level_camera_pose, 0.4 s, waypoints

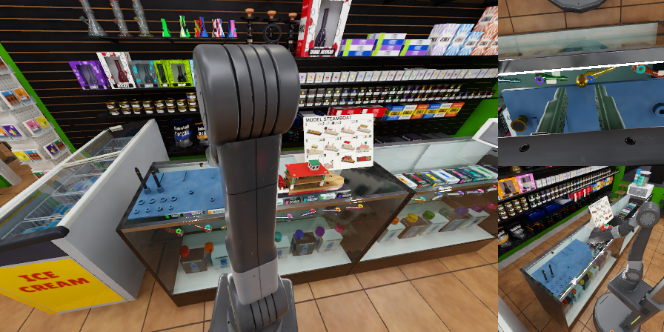R -41 514 480, 1 100 0, -99 1 -16, 31. Head 4 36. Camera 579, 0 59 81, 100 0 0
R490629370501600500401501484031 E500500

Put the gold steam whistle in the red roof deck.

R489639370 E501500
